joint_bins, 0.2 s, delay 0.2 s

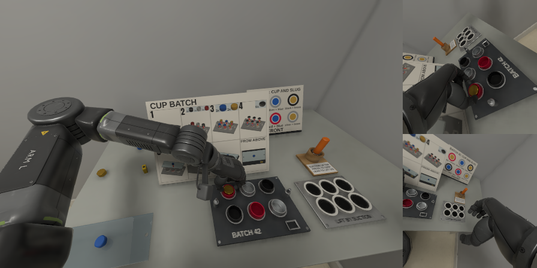R joints 144 78 -73 129 -72 108 -125, 300 -303 303, 0 0 -100, 100 0 0, 60, tips 15 10 124, 21 85 126, 4 85 125, -12 85 122, -27 83 111. L joints 110 41 -101 128 78 -48 28, 380 21 51, 0 0 -100, -41 91 0, 19, tips 15 -23 124, 15 -70 125, 7 -45 63, -10 -42 56, -22 -42 51. Torso joints 190. Base. Camera 155 25 462, 72 25 -65, 29 -96 -5

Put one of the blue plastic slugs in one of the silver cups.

128 128 128 128 128 128 128 160 128 128 128 128 128 128 128 128 128 128 128 128 128 128 128 139 149 134 140 135 115 141 88 128 128 128 128 128 128 128 128 131 128 128 129 128 128 130 128 128 128 128
